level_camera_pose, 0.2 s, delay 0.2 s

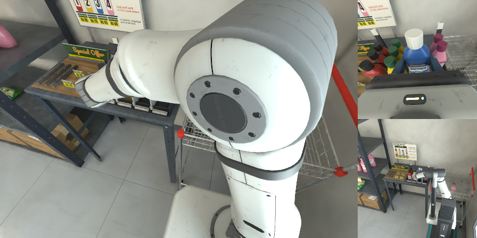R -149 352 494, 25 37 89, 96 0 -27, 58. Base. Camera 1413, 0 79 61, 100 0 0
R463588374525537589596500473058 B500500500

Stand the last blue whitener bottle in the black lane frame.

R463597375525537590596500473047
